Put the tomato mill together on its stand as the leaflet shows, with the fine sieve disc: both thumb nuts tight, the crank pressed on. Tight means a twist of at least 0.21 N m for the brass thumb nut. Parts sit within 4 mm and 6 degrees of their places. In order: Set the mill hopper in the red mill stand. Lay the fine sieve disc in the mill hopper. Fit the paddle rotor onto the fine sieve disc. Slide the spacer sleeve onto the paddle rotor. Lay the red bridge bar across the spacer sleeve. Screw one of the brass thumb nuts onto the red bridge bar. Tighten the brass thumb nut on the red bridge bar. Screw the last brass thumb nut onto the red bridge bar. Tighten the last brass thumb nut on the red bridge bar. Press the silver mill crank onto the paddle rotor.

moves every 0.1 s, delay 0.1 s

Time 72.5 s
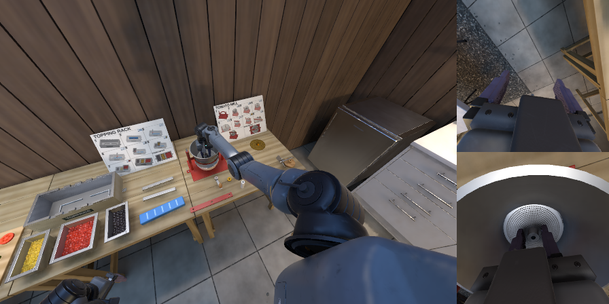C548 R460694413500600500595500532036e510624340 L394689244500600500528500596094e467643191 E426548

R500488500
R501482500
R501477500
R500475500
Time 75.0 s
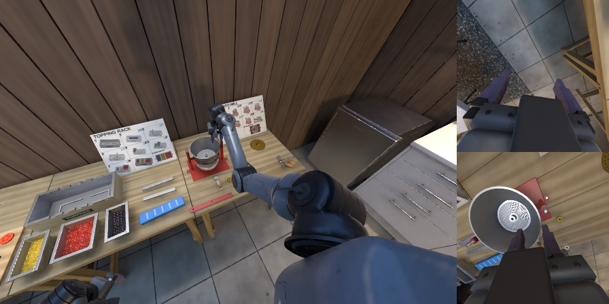C548 R482662415494599510599504513039e515637331 L394689244500600500528500596094e467643191 E426548

R548503506503512503500
R548504506502513503495
R548505507502514502500
R547506508501514502500
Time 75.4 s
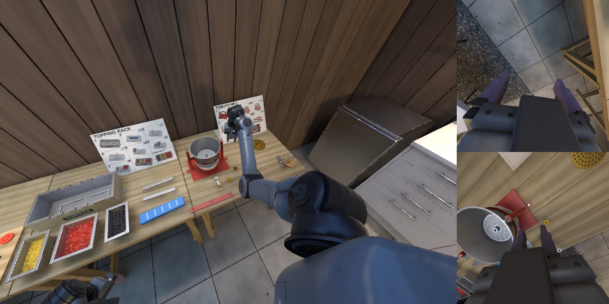C548 R504663417492598516599509495031e522642327 L394689244500600500528500596094e467643191 E426548

R547506508500514503500
R547507509500514503500
R547508509499514502503
R548507508498514502500
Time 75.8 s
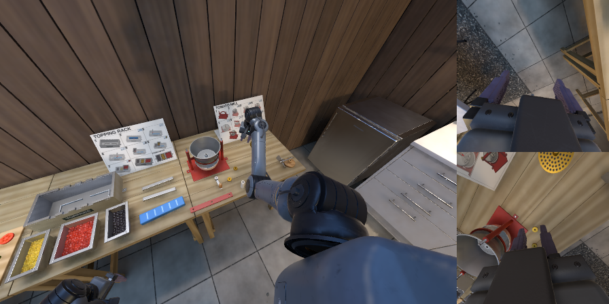C548 R525666421491598519595514473031e529644327 L394688244500600500528500596094e467643191 E426548

R548505507498514503500
R547504505497515504494
R547503504496515504500
R547500504496514504500
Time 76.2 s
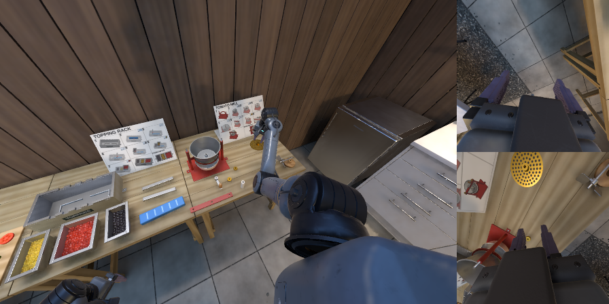C548 R547669424490598517586517452034e537643331 L394689244500600500528500596094e467643191 E426548

R547499502495514505500
R547498501494514505500
R547497501494513505500
R548497501494513506500
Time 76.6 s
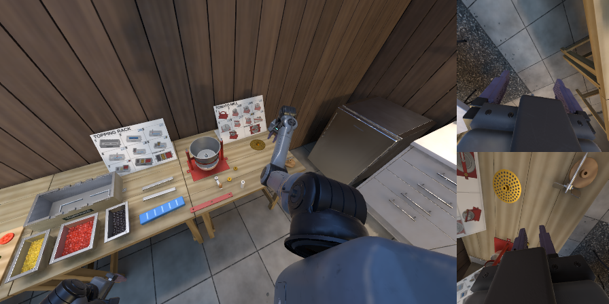C548 R568669425485598512572519433027e546638337 L394689244500600500528500596094e467643191 E426548

R547496500494514506500
R547496499494514505497
R547495498493513506507
R546494499493513506500
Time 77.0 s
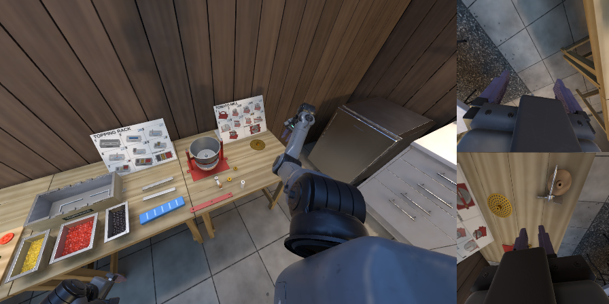C548 R589667425478597506554518418024e559629343 L394688244500600500528500596094e467643191 E426548

R540494500494511505500
R532495499495509504500
R524497498497507503500
R517498499498505502503
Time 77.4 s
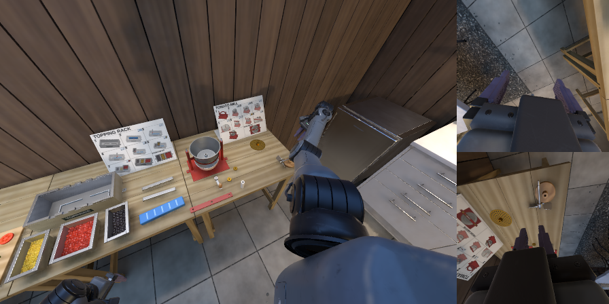C548 R607665424469595501538514408024e574615348 L394689244500600500528500596094e467643191 E426548

R509499500
R502499501500500500495
hold
R500500500
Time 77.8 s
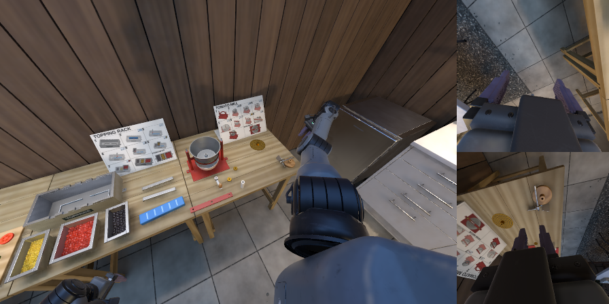C548 R611664424467594501534513407027e578609349 L394689244500600500528500596094e467643191 E426548

R501500500500500499505
hold
hold
hold
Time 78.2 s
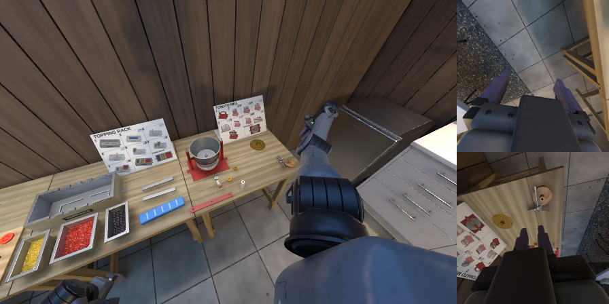C548 R611664424468595501534513407022e578609349 L394689244500600500528500596094e467643191 E426548

R500503500 L500503500
R500509500e502507499 L500508500e500508500
R500515500e502515500 L500515500e500516500
R500519499e501519500 L501520500e500520500
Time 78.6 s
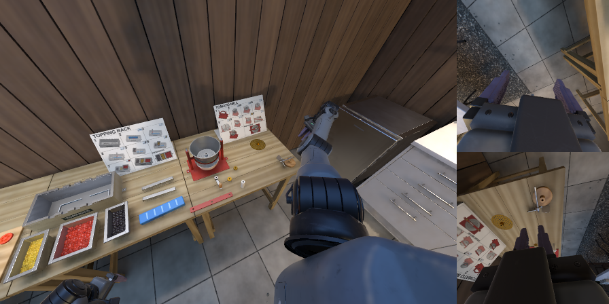C548 R611666424468595501534512407022e579609348 L394690244500600500528500596094e467643191 E426548

R500523500e501519500 L500523500e500520500
R500524500e500519500 L500523500e500520500
R500521500e500519500 L500521500e500519500
R500519500e500518500 L500520500e500519500
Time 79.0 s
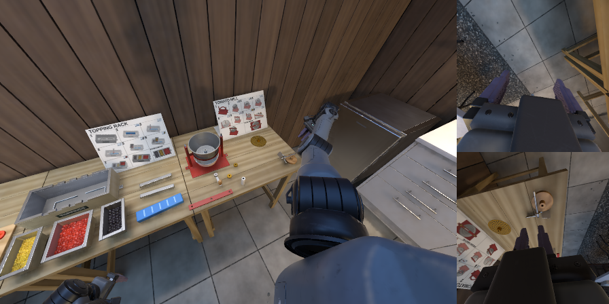C549 R613665424468595501534512407022e581607348 L396689243500600500528500596094e470641190 E426548

R500518500e500518500 L500518500e500519500
R500518500e500518500 L500518500e500519500
R500518500e500518500 L500518500e500519500
R500518500e500518501 L500518500e500519500
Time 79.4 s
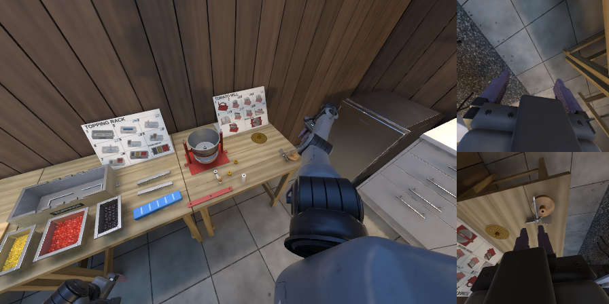C547 R615665428468595501534512407022e583606352 L399689246500600500528500596094e472641193 E426548

R500518500e500518500 L500518500e500519500
R500518500e500519500 L500518500e499519500
R500520500e500519500 L500520500e499520500
R500519500e500520500 L500519500e500520500
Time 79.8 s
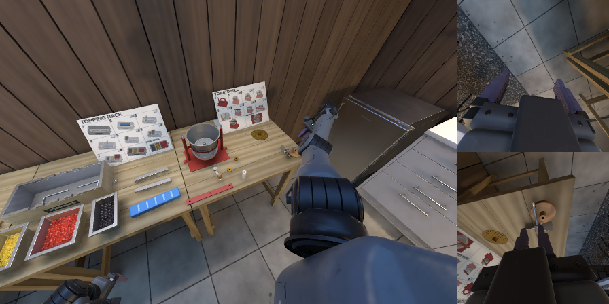C548 R614663426468595501535512407022e582604350 L398687243500600500527500596094e472639191 E426548

R500518500e500519500 L500518500e500520500
R500519500e500519501 L500519500e500520500
R500520500e499519501 L500520500e500520500
R500517500e499519500 L500517500e499519500
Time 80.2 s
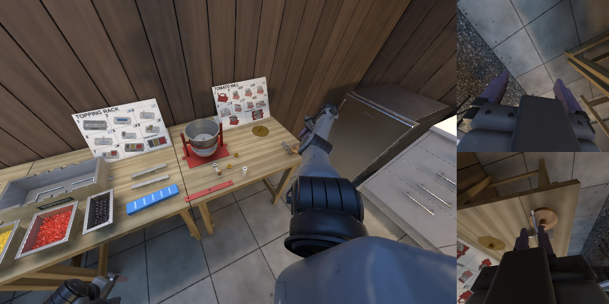C548 R617663427468595500536512407022e587605351 L404687242500600500526500597094e478640191 E426548

R500512500e499519500 L500512500e499518500
R500506500 L500506500
hold
hold
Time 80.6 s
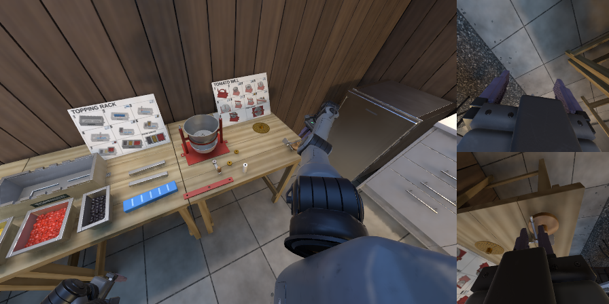C548 R618660426468595501534512407022e586605350 L402684244500600500527500596094e475639191 E426548

hold
hold
hold
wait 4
R500503500
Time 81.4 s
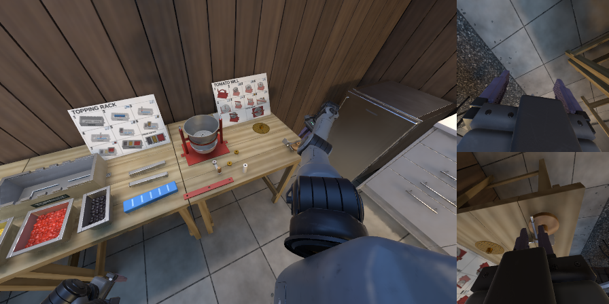C548 R618661426468595501534513407022e586605350 L402685244500600500527500596094e476639191 E426548

R500505500499500501500
R501507501
R502509502
R501511501500500501500
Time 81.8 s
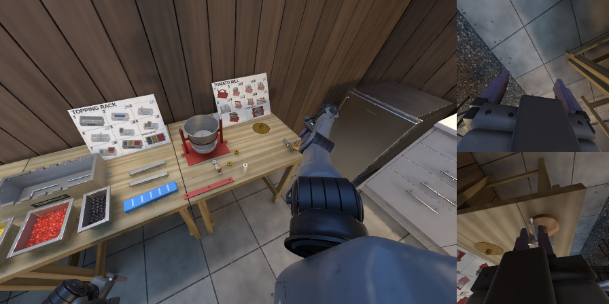C548 R618663426467594500534512407022e588602351 L402685244500600500527500596094e476639191 E426548

R499511500
R498509501
R498510501
R498508501
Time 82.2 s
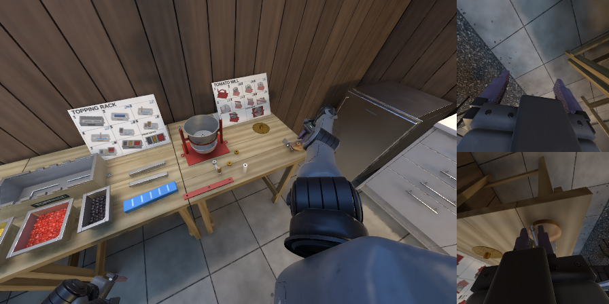C548 R618668427466594500534512407022e590597351 L402685244500600500527500596094e476639191 E426548

R499505500
R499505500
hold
hold
